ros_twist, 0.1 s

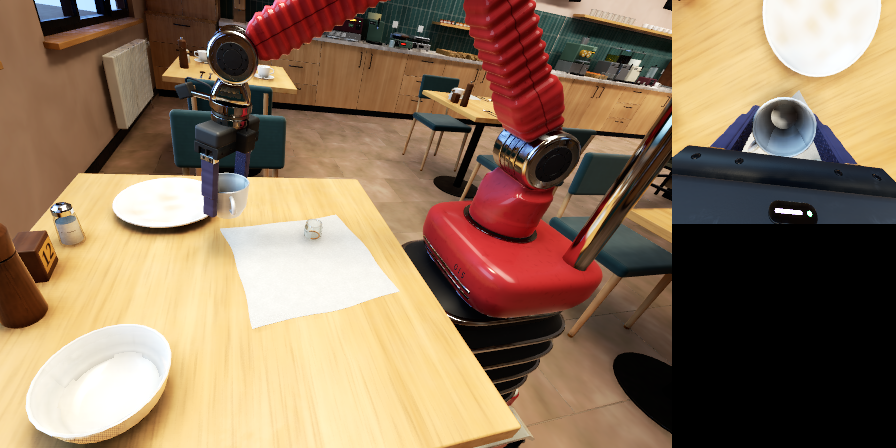R 666 -71 109, 8 -5 -100, -56 -83 0, 85. Camera 644 538 462, -29 -79 -54, -96 25 15

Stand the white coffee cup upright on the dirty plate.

twist: {linear: {x: 0.158, y: -0.180, z: 0.003}, angular: {x: -0.02, y: 0.01, z: 0.25}}
gripper: {position: 0.076}
